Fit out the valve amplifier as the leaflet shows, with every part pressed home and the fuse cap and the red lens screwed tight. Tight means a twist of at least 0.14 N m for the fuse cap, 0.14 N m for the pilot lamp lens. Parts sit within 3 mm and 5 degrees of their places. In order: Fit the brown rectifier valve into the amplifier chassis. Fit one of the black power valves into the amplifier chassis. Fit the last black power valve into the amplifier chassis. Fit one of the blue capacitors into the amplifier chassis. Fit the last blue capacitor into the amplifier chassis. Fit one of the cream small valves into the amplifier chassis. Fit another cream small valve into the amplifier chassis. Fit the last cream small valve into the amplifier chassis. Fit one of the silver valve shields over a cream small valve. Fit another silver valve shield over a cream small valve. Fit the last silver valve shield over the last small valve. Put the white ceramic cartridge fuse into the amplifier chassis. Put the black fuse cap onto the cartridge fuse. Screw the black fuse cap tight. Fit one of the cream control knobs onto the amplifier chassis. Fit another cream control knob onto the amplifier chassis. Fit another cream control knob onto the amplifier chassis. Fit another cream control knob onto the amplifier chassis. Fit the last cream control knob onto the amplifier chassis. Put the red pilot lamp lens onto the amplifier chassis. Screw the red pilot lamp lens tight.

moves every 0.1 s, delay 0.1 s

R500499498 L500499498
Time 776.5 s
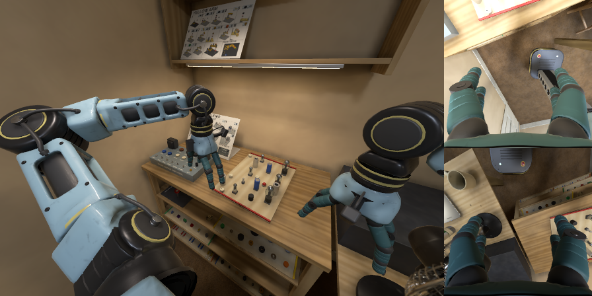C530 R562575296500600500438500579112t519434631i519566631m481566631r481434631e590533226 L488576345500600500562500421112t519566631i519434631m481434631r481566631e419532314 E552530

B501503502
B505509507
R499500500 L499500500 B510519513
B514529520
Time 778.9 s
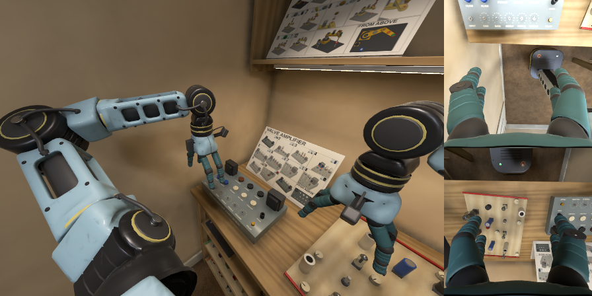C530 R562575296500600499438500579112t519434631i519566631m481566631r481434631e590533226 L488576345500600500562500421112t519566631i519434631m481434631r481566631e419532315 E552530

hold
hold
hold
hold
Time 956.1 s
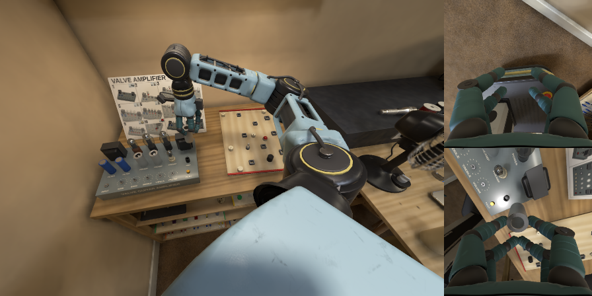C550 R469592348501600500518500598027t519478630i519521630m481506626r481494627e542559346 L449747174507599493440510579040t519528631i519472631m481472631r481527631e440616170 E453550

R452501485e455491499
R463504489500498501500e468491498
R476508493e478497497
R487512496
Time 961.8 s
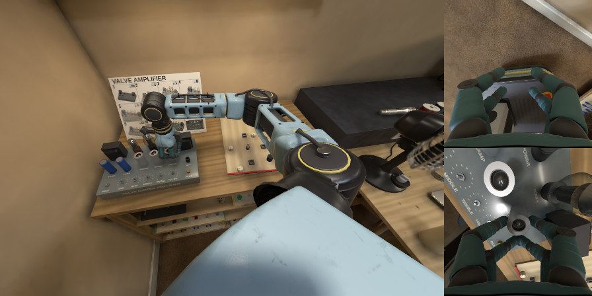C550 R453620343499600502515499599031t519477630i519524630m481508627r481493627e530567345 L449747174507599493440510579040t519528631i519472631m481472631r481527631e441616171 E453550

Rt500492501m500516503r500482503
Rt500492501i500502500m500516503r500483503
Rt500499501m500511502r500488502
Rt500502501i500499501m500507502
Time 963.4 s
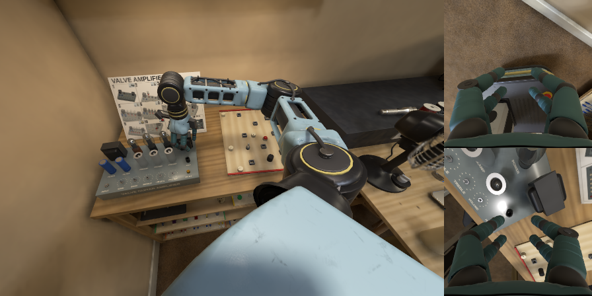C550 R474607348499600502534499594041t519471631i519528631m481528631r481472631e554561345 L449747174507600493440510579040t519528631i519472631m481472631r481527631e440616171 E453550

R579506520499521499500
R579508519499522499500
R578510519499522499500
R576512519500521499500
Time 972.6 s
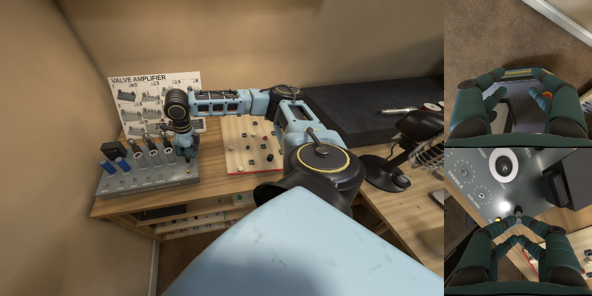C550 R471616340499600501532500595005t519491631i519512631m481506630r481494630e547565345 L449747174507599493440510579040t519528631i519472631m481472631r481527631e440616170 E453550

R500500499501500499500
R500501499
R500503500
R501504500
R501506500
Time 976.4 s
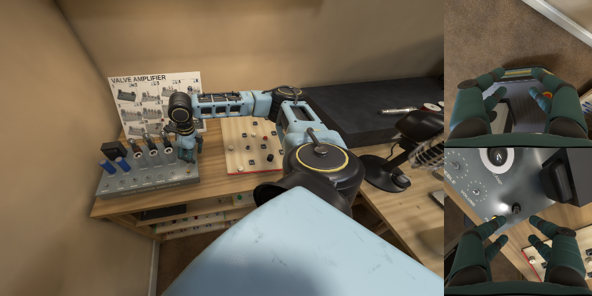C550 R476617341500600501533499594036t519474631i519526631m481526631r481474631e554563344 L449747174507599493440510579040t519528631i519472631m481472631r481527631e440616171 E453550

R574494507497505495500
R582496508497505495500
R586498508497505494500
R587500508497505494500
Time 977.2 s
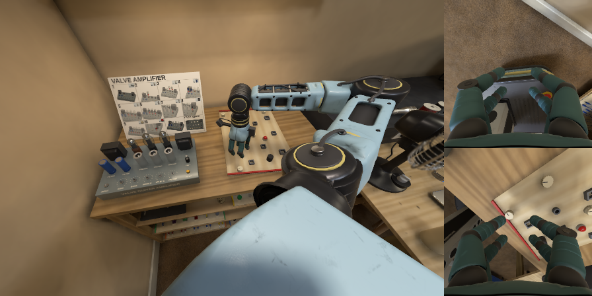C550 R527617346511599495544500590036t519474631i519526631m481527631r481473631e593547320 L448747174507600493440510579040t519528631i519472631m481472631r481527631e440616171 E453550

R576510506497505494500e525482457
R567511506498504495500
R554513505498504496500
R542514504499503496500
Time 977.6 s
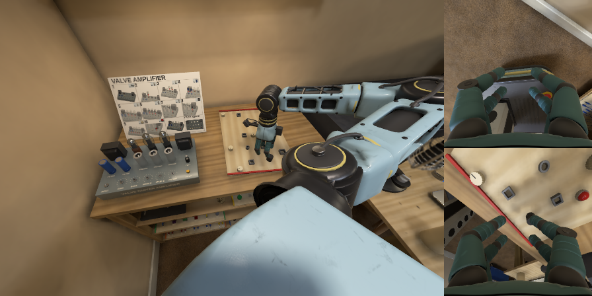C550 R552620348515598491549501587036t519474631i519526631m481527631r481473631e600541307 L448747174507600493440510579040t519528631i519472631m481472631r481527631e440616171 E453550

R528516502
R517518501
R508519500
R503517500
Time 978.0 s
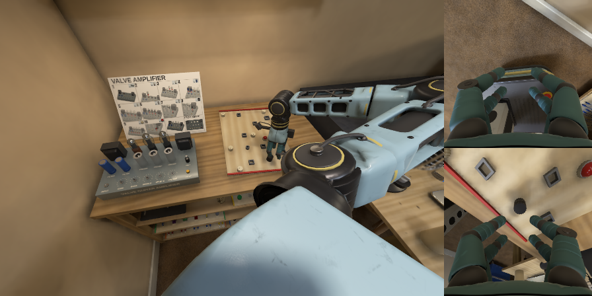C550 R561626349518598489551500586036t519474631i519526631m481527631r481473631e600540306 L448747174507600493440510579040t519528631i519472631m481472631r481527631e440616171 E453550

R500512499
hold
R500502499
hold
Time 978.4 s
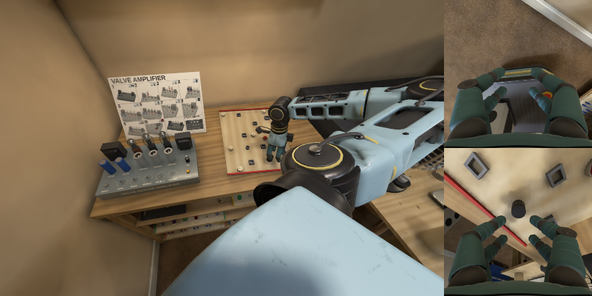C550 R561630349518598490551500586036t519474631i519526631m481527631r481473631e600541307 L448747174507600493440510579040t519528631i519472631m481472631r481527631e440616171 E453550

hold
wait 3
R498499500
hold
hold
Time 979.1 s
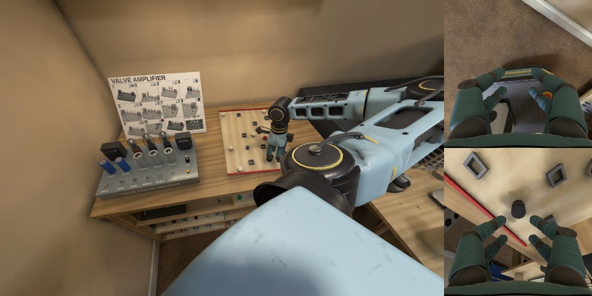C550 R561630349518598490551500586036t519474631i519526631m481527631r481473631e600541307 L448747174507600493440510579040t519528631i519472631m481472631r481527631e440616171 E453550

hold
hold
R500505500
R500511501
R500514501
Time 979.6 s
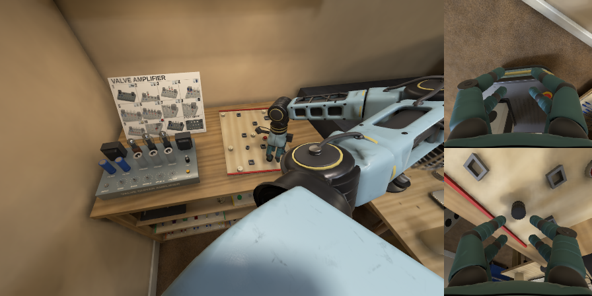C550 R561631350518598490551500586036t519474631i519526631m481527631r481473631e599541308 L448747174507600493440510579040t519528631i519472631m481472631r481527631e440616171 E453550

R499514501
R499509500
hold
hold
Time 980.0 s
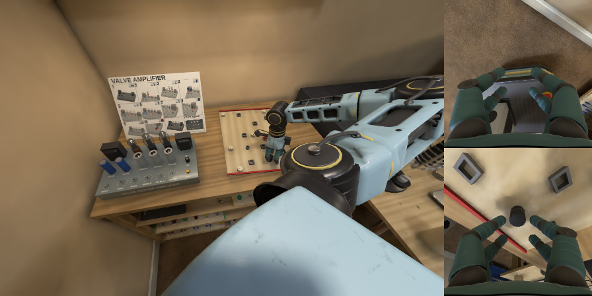C550 R561635350518598490551500586036t519474631i519526631m481527631r481473631e599542310 L448747174507600493440510579040t519528631i519472631m481472631r481527631e440616171 E453550

R500500499
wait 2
Rt500511500i500489500m500488500r500512500
Rt500503499i500494499m500495499r500505499
Rt500504500i500495500m500496500r500504500
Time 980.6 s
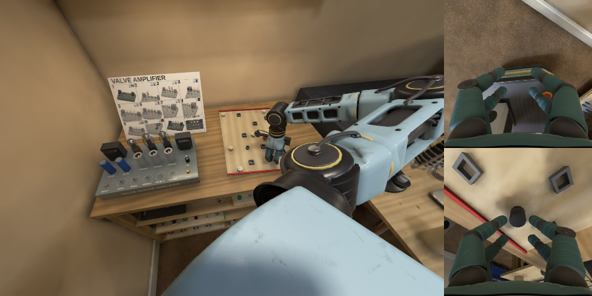C550 R561635350518598490551500586025t519480631i519521631m481521631r481479631e599542310 L448747174507600493440510579040t519528631i519472631m481472631r481527631e440616171 E453550

Rt500501500m500495500r500506500
Rt500500501m500496500r500505500
Rt500499500m500496500
Rt500503499i500495499m500498499r500503499
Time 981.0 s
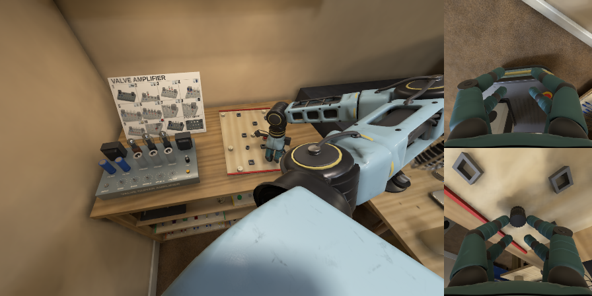C550 R561635350518598490551500586026t519479632i519521632m481517631r481484631e599542310 L448747174507600493440510579040t519528631i519472631m481472631r481527631e440616171 E453550

Rt500509497i500488496m500491497r500509497
Rt500513496i500482493m500486494r500514494
Ri500482493m500486494r500514494
Rm500491496
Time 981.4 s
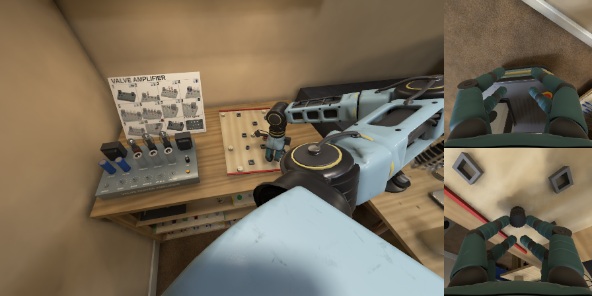C550 R561635350518598490551500586021t519481631i519519631m481507627r481494627e599542310 L448747174507600493440510579040t519528631i519472631m481472631r481527631e440616171 E453550

Rm500495498r500505498
hold
hold
R499500500
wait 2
R500500499
hold
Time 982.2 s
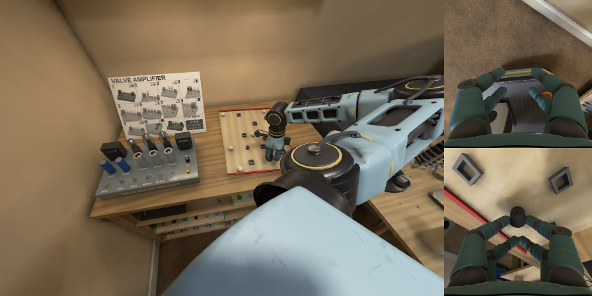C550 R561635350518598490551500586021t519481631i519519631m481507627r481494627e598542310 L448747174507600493440510579040t519528631i519472631m481472631r481527631e440616171 E453550

hold
hold
R497488499500499500500
R493476499500497500500
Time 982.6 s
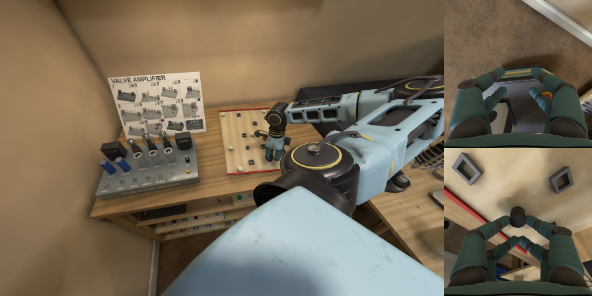C550 R561635350518598490551500586021t519481631i519519631m481507627r481494627e599542310 L448747174507600493440510579040t519528631i519472631m481472631r481527631e440616171 E453550

R481465498500491501500
R466460497500483502500e500504501
R448460497500474503500
R434462497500467504500
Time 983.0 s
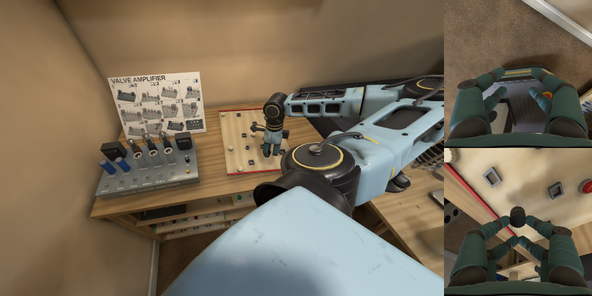C550 R552623350517598493536500593021t519481631i519519631m481507627r481494627e599542310 L448747174507600493440510579040t519528631i519472631m481472631r481527631e440616171 E453550

R424466496500462504500
R419470495500459503500
R416475494500458502500
R415479495501457502500
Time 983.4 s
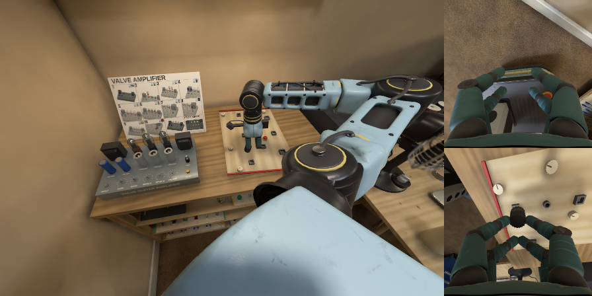C550 R526612349516599501492501600021t519481631i519519631m481507627r481494627e590549324 L448747174507599493440510579040t519528631i519472631m481472631r481527631e440616171 E453550

R414482495501457501500
R414485494501457501500
R415488494502457500500
R417491493502458499500e421518530
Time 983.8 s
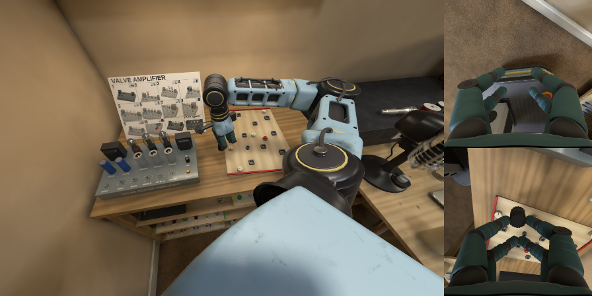C550 R498607347513599508446500584021t519481631i519519631m481507627r481494627e567558340 L448747174507599493440510579040t519528631i519472631m481472631r481527631e440616171 E453550

R424494494503461499500
R433497494503466498500
R446500496503472498500
R459503497502479499500
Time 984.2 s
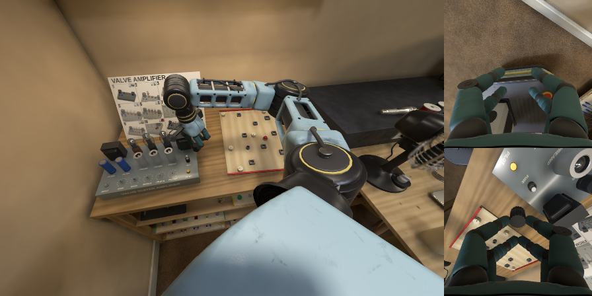C550 R475606346511598516417500556021t519481631i519519631m481507627r481494627e545562346 L449747174507599493440510579040t519528631i519472631m481472631r481527631e440616171 E453550

R473508497502486500500
R484513498501491500500
R493516499
R498516500
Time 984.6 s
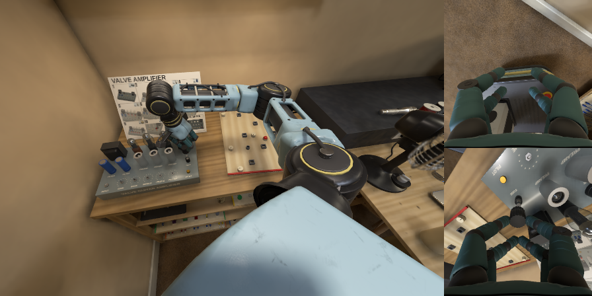C550 R468609346510598518411501545021t519481631i519519631m481507627r481494627e538564346 L449747174507599493440510579040t519528631i519472631m481472631r481527631e440616171 E453550

R500512500
hold
hold
hold
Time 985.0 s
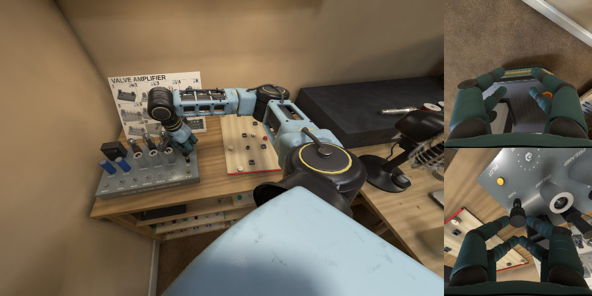C550 R467612346510598518410501544021t519481631i519519631m481507627r481494627e538565346 L449747174507599493440510579040t519528631i519472631m481472631r481527631e440616171 E453550

hold
hold
R501499499
R502499499
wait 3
R501501499501500500500
